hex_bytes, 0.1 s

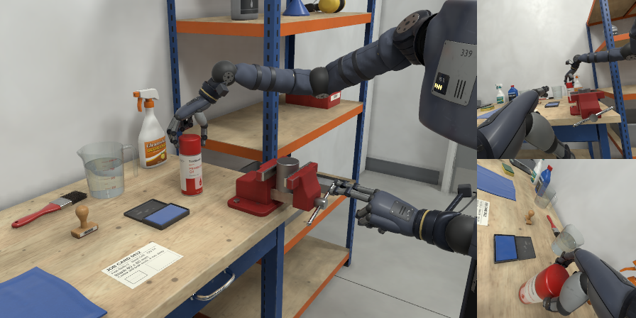R -146 401 1202, -2 100 0, -99 -2 -16, 58, tips 15 9 124, 24 82 125, 6 81 124, -11 42 56, -22 42 51. L 268 451 855, -36 59 73, 76 63 -14, 96, tips 15 12 123, 21 -138 103, 4 -134 118, -9 -33 67, -20 -34 63. Camera 1458, 0 35 94, 100 1 0

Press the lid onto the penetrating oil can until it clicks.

8018057BE80080080072E7F97678138078498067FF84980D800800800800800800800800800800800800000800800800800800800800800800800800800800800800
